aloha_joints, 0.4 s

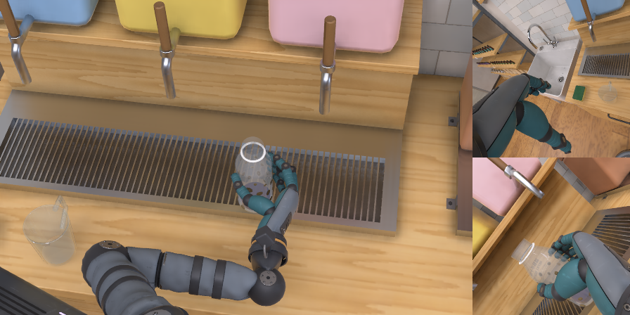R joints 62 -1 121 122 40 -93 -8, 329 -509 147, 100 -4 0, -4 -100 0, 58, tips 15 12 124, 21 84 125, 4 84 125, -12 84 122, -27 87 109. L joints 145 8 -86 72 -75 101 -114, 381 -36 461, 0 0 -100, -100 0 0, 96, tips 15 12 123, 21 -106 124, 4 -106 125, -13 -107 122, -28 -104 102. Torso joints 778. Camera -339 -81 1257, 51 -30 -80, -57 -82 -5
[2.537, 0.133, -1.503, 1.254, -1.300, 1.770, -1.981, 1.00, 0.015, 0.012, 0.123, 0.021, -0.106, 0.124, 0.004, -0.106, 0.125, -0.013, -0.107, 0.122, -0.028, -0.104, 0.102, 1.076, -0.012, 2.110, 2.128, 0.704, -1.617, -0.138, 0.60, 0.015, 0.012, 0.124, 0.021, 0.084, 0.125, 0.004, 0.084, 0.125, -0.012, 0.084, 0.122, -0.027, 0.087, 0.109, 0.778]

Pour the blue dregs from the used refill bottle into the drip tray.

[2.537, 0.135, -1.503, 1.256, -1.300, 1.770, -1.980, 1.00, 0.015, 0.012, 0.123, 0.021, -0.106, 0.124, 0.004, -0.106, 0.125, -0.013, -0.107, 0.122, -0.028, -0.104, 0.102, 1.122, 0.021, 2.041, 1.974, 0.627, -1.450, -0.200, 0.45, 0.015, 0.029, 0.123, 0.021, 0.075, 0.124, 0.004, 0.080, 0.124, -0.012, 0.082, 0.122, -0.027, 0.087, 0.109, 0.779]
